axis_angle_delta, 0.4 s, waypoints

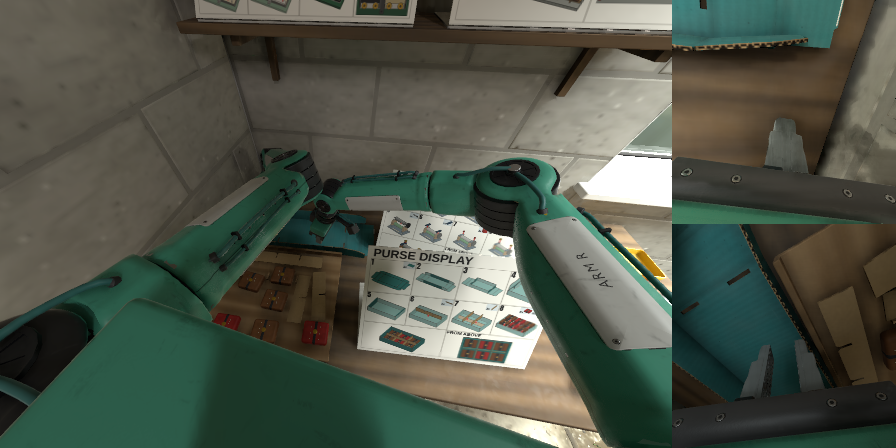R 560 208 935, 7 19 -98, -99 14 -4, 24. L 722 482 883, -3 21 -98, -14 97 21, 0. Base. Head 17 49. Camera 132 25 1529, 63 19 -75, 29 -96 0

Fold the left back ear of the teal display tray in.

right position: -1.2 -0.2 -0.2; rotation: -0.13 -0.11 0.99 13.2
left position: 0.0 0.0 0.0
base: 0.0 0.0 0.0
head: 0.1 0.0
